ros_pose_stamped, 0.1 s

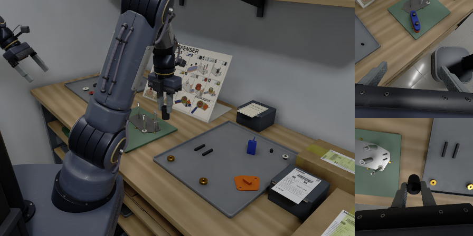R 378 -339 160, 0 0 -100, -57 -82 0, 27. L 538 172 225, -2 -57 -82, -100 4 0, 110. Base. Camera -522 -411 607, 88 3 -47, 3 -100 0
right_pose: {position: {x: 0.3783, y: -0.3394, z: 0.1602}, orientation: {x: 0.955, y: -0.298, z: -0.002, w: 0.001}}
right_gripper: {position: 0.0267}
left_pose: {position: {x: 0.5380, y: 0.1719, z: 0.2250}, orientation: {x: 0.662, y: -0.686, z: 0.209, w: 0.216}}
left_gripper: {position: 0.1100}
base: {forward: 0.0000, left: 0.0000, turn_left: 0.000}

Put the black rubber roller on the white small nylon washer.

right_pose: {position: {x: 0.4085, y: -0.3050, z: 0.1637}, orientation: {x: 0.955, y: -0.297, z: 0.000, w: -0.001}}
right_gripper: {position: 0.0145}
left_pose: {position: {x: 0.5381, y: 0.1721, z: 0.2250}, orientation: {x: 0.662, y: -0.686, z: 0.209, w: 0.216}}
base: {forward: 0.0000, left: 0.0000, turn_left: 0.001}
